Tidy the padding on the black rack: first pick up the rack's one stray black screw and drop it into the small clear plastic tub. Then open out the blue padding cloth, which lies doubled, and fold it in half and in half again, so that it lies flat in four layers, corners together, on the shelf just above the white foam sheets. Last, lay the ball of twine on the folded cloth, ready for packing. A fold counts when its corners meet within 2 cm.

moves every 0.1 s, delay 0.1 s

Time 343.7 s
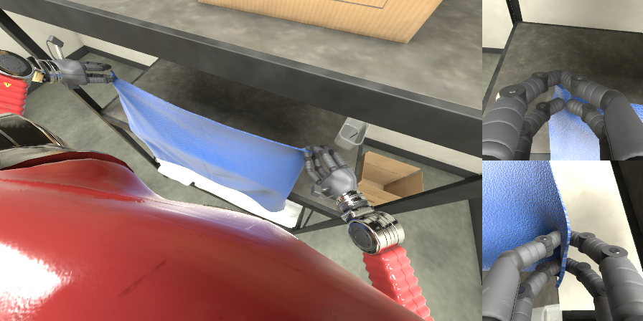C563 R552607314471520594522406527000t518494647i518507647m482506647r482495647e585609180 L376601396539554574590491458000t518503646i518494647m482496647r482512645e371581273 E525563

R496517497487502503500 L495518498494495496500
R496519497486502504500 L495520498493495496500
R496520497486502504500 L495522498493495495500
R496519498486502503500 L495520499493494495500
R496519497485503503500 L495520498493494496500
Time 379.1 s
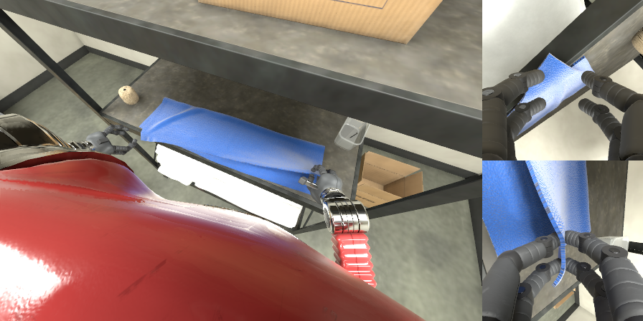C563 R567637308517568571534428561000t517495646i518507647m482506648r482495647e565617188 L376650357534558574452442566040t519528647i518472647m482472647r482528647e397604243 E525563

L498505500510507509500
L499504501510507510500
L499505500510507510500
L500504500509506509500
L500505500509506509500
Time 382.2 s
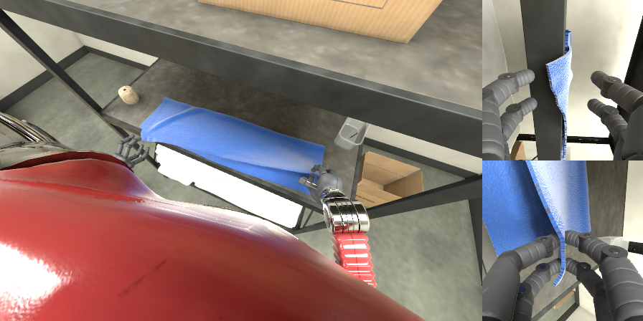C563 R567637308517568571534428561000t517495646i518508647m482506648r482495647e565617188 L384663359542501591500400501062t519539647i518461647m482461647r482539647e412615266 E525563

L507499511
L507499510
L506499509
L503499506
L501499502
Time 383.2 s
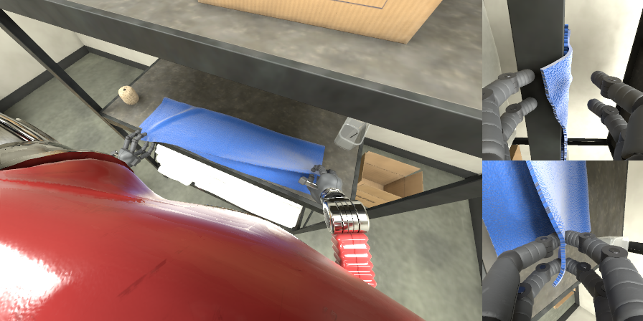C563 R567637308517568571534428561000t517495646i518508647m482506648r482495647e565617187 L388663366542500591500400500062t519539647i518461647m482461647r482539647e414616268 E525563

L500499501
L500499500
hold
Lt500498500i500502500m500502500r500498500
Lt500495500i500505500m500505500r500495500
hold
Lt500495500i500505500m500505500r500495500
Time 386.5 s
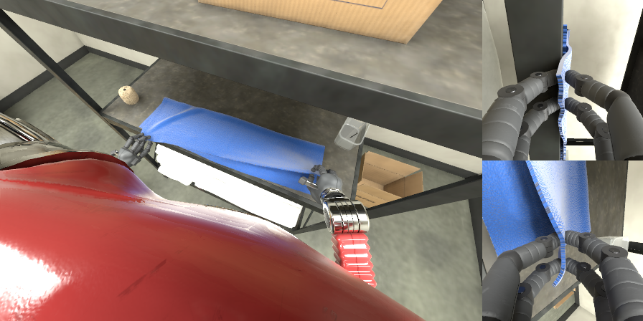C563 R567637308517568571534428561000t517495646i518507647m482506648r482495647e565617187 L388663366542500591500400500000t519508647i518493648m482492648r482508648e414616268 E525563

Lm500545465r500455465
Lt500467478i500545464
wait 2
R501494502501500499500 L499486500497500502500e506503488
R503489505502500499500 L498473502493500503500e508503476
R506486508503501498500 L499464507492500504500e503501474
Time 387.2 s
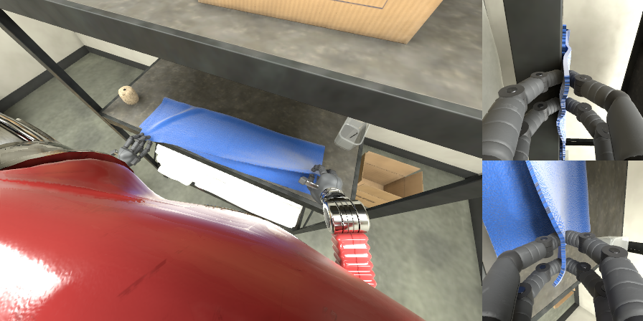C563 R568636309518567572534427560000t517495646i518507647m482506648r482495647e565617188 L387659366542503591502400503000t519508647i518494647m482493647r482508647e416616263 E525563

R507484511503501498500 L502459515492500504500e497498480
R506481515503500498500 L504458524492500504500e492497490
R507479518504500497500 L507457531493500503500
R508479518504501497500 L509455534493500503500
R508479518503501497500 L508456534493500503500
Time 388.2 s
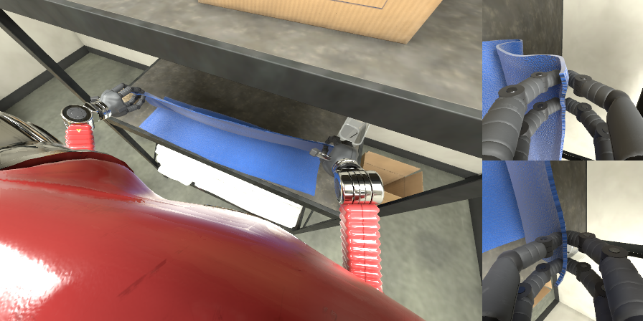C563 R577617329527555579527417549000t517495646i518508647m482506648r482495647e568620211 L396619398539532586514405528000t519507647i518494647m482492648r482508647e400608272 E525563

R513482533505502495500 L518477547498498503500e496490542
R514484533505501495500 L518479546498498503500e499489543
R513485529505501496500 L517479543498499503500e501488542
R505494511 L508491521496499502500
R496503491500500501500 L497501498495500502500
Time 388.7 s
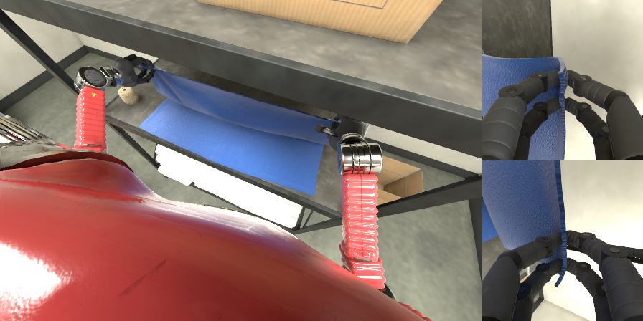C563 R584609345533546582522412541000t517495646i518508647m482506648r482495647e570619224 L405608421536537586518407533000t519507647i518494647m482492648r482508647e399603292 E525563

R489511473497499503500 L488510477494501501500
R486516464496498505500e500502467 L483515467493501501500
R486519464495498506500e501500464 L483519466493501501500
R487521466494498506500e498499466 L484521468493501501500
R487523469494498505500 L485523470493501502500
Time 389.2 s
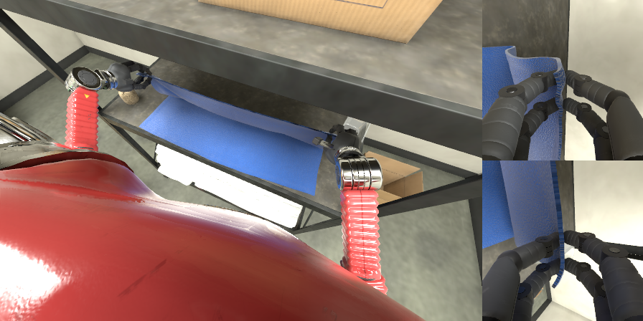C563 R578617331527554580527416548000t517495646i518508647m482506648r482495647e569620208 L398616409536548580521412543000t519507647i518494647m482492648r482507647e393603281 E525563

R488523472494498504500 L487524473493501503500
R489524475494499504500 L488524476493501503500
R491525479494499504500 L490524479493500503500
R492525482494499504500 L491525482494500503500
R493524483494500503500 L492524484494500503500
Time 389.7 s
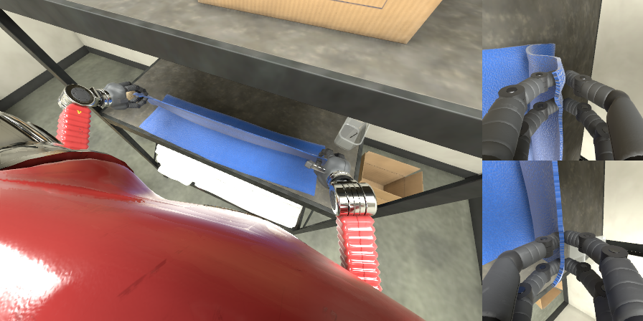C563 R572631317520564574532424557000t517495646i518508647m482506648r482495647e567619195 L392630395534559573525419554000t519507647i518494647m482492648r482507647e391602272 E525563

R494522485495500502500 L494522486495500502500e502502493
R494522486495500501500 L494523487495500502500e503503494
R495521488496500501500 L495522488495500502500
R496518490496500501500 L495518490495500502500
R497511494 L497510494
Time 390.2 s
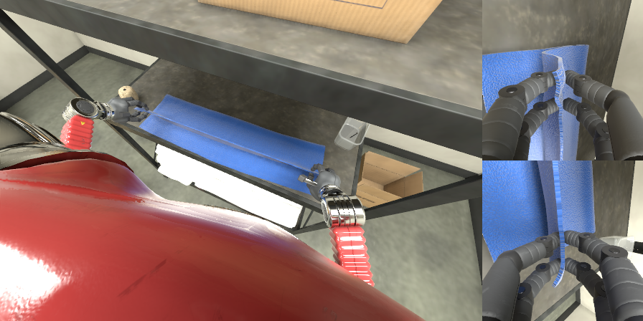C563 R568643310518571568534431563000t517495646i518508647m482506648r482495647e565618189 L389643388532567567528425560000t519507647i518494647m482492648r482507647e391603269 E525563

hold
hold
hold
hold
hold
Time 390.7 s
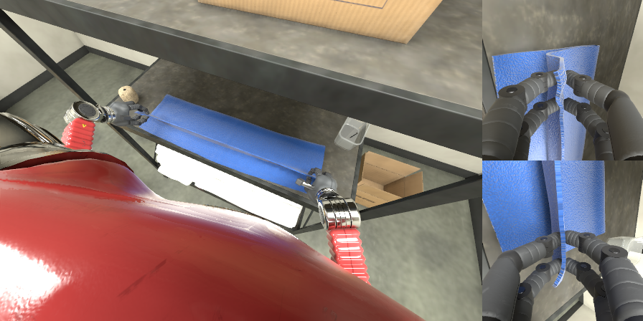C563 R568645309518572567535432564000t517495646i518508647m482506648r482495647e564617189 L388645387531568566529427562000t519507647i518494647m482492648r482507647e391603269 E525563

hold
hold
hold
R500499499
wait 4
R504487508502500498500 L503488508502500499500
R508475517504501496500 L507476517505500498500
R511467525506502495500 L510467524507500498500
R513464528506502494500 L512464527507500497500
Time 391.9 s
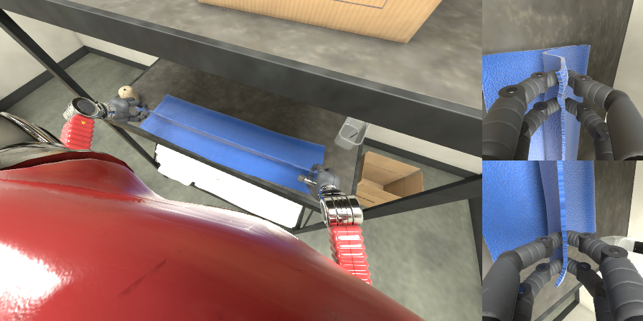C563 R570639313521568570533428561000t517495646i518508647m482506648r482495647e564619195 L390638392532564570527423558000t519507647i518494647m482492648r482507647e391603272 E525563

R514462530506502493500 L514462530508500496500e504500522
R514466532506502493500 L514466532508500496500e507501524
R515470535506502492500 L515471535508500496500e508500528
R517472538506503491500e506500540 L517473538508500496500e510498530
R517474539505503492500e506498540 L518475538508500497500e512498531
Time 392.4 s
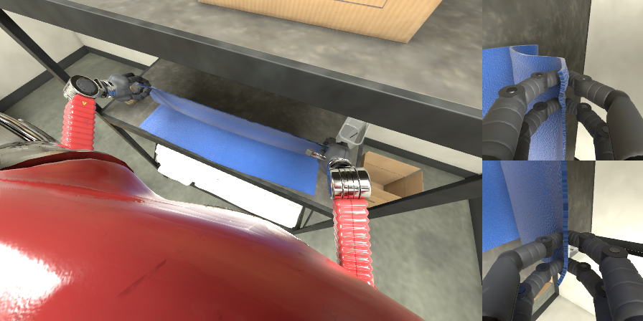C563 R578621331532557576524418551000t517495646i518508647m482506648r482495647e566621214 L398621410537551578521414547000t519507647i518494647m482492648r482507647e394602286 E525563

R517475540505503492500e505496541 L518475540508500497500
R517479538505503492500e505495537 L518480539507500497500
R517482538505503492500e505493535 L518483538507499497500
R516489537503503492500 L517490537506499497500
R514498532502503494500 L515498532505500498500
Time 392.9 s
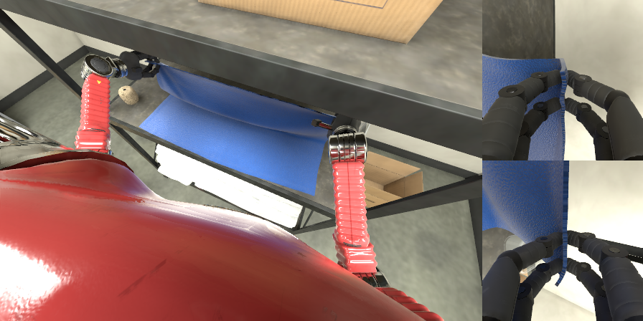C563 R588610352544545578514411543000t517495646i518508647m482506648r482495647e569618235 L408610431539539584516408535000t519507647i518494647m482492648r482507647e402599304 E525563

R508503519 L508503518
R501505502499500500500 L501504501500500500500
R493505483498499503500 L493503484498500501500
R488504470498498505500 L487503472496500502500
R486505466498497505500 L484504466495500502500e486507472
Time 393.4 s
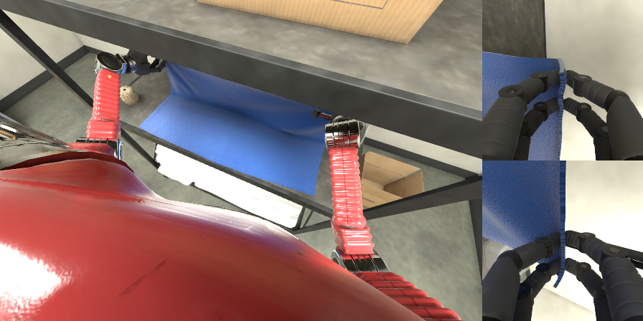C563 R589612355546545577514411544000t517495646i518508647m482506648r482495647e568618233 L410612434539538584516408534000t519507647i518494647m482492648r482507647e401599303 E525563

R487507467497498505500 L484505467495500502500
R488513469496498506500 L485513469494500503500
R488520471496498507500e500503472 L486519471493500503500
R488525472495498508500 L487525472492500504500
R489527473495498507500 L488526473493500504500
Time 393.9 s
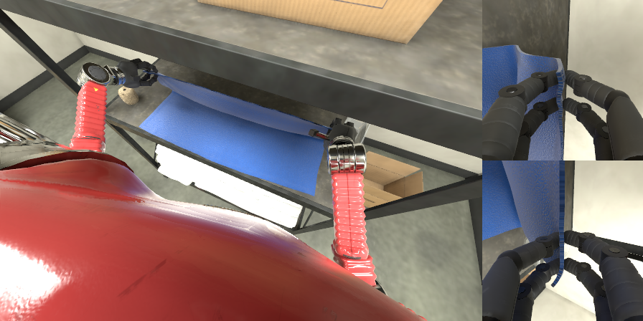C563 R582620339537555575522416550000t517495646i518508647m482506648r482495647e567620218 L402620417537549579520413545000t519507647i518494647m482492648r482507647e395601290 E525563

R490527474494498507500 L488526474493500503500
R490526475494498506500 L488525475493500503500
R490525476495498506500 L489525476493500503500
R490524477495498505500 L489524477494500503500e499502485
R491522478496499504500 L490521479495500503500i500544465e500503487
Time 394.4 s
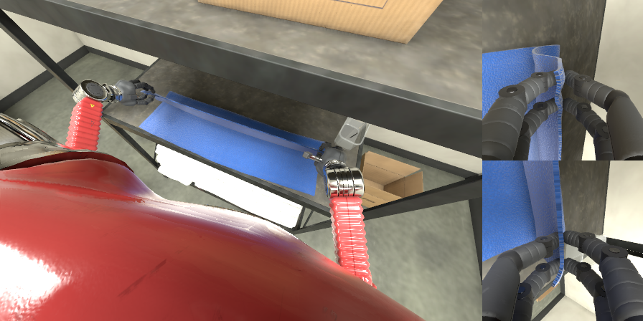C563 R575635325526565571530425559000t517495646i518507647m482506648r482495647e566620204 L396635404534561572526421555000t519507647i518494647m482492648r482507647e393602280 E525563

R491521479496499504500 L490521480495500503500
R491521479495499504500 L490521480495500502500
R491521480495499503500 L490521479495500502500
R492519481496500503500 L492519481495500502500
R494516484497500503500 L493516484496500502500
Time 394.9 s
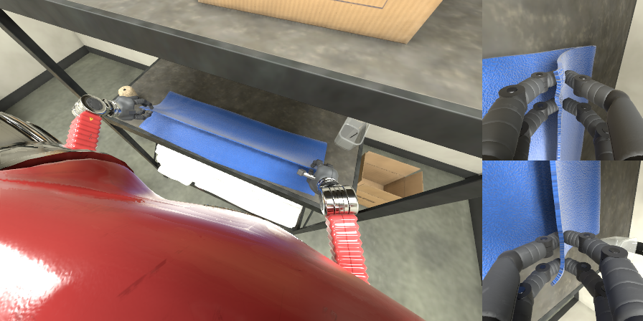C563 R570647314521572566533431565000t517495646i518507647m482506648r482495647e564619194 L390647393531568566529427562000t519507647i518494647m482492648r482507647e391603273 E525563

R497509490 L495509491
hold
R500499500499500500500
hold
hold
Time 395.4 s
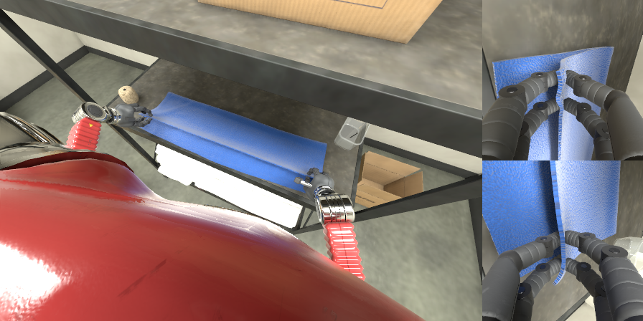C563 R569650311520574564534434566000t517495646i518507647m482506648r482495647e563618192 L389650389530570565530429564000t519507647i518494647m482492648r482507647e391603272 E525563

R500499499
hold
hold
R498502496498500501500 L498502496498500501500
R497505493497500501500 L496505493497500501500
R496506491496500501500 L495506491496500502500
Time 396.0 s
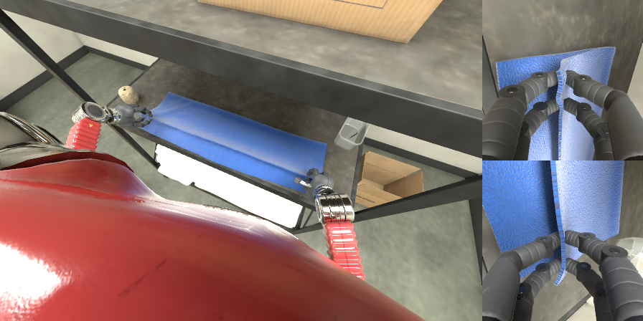C563 R568652309519576562535435568000t517495646i518507647m482506648r482495647e563618192 L388651388529572563530430565000t519507647i518494647m482492648r482507647e391602271 E525563

R496506491496500501500 L495506491496500502500
R496506491496500501500 L496506492496500502500
R497506492496500501500 L496506492497500502500
R498503495 L497503495498500501500
hold
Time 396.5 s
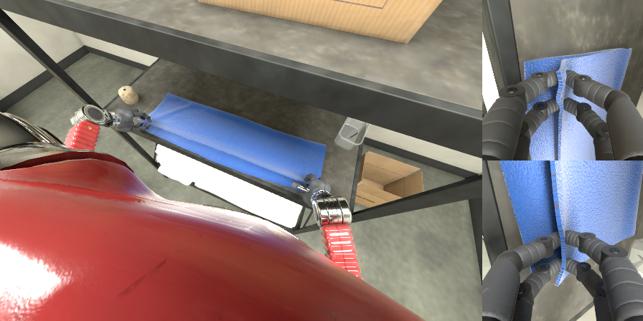C563 R566655305518580558536440572000t517495646i518508647m482506648r482495647e562618190 L386655384527576559533435569000t519507647i518494647m482492648r482507647e389601270 E525563

R500499499
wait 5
Rt501530480i500456467m500456466r500543467 Lt500469480i500543467m500543467r500458468
R500498499t501522487i500466479m500466478r500532479 L499498499t500478487i500532479m500533479r500468480
Rt501505496i500488493m500489493r500509494 Lt500495496i500510494m500511493r500490494
R500498498t501499500i500498499m500499499r500500499 L498497499t500501500i500500499m500501499r500500499
R500497498t501496500i500502499m500503499r500496499 Lt500504500i500495499m500497499r500504500
